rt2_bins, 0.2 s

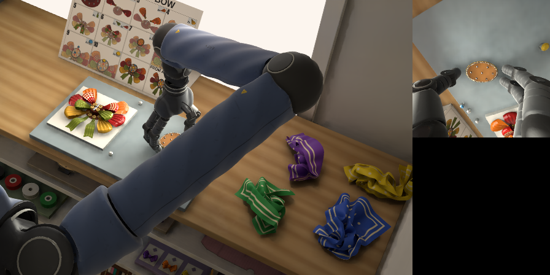R 704 -145 43, -1 1 -100, -89 46 1, 87, tips 0 -56 177, 15 54 178, -15 54 178. Camera -436 -730 1416, 63 27 -73, 47 -88 8

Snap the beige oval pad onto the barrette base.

0 128 128 126 128 128 128 108 128 128 128 128 128 128 128 128 128
